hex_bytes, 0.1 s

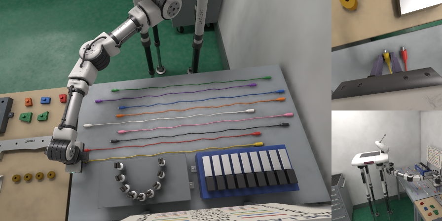R -401 810 119, -14 99 -1, -8 0 100, 22. Base. Camera 824, -6 92 39, 100 6 0

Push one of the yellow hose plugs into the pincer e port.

7FF7FE804800800800CBC800800800
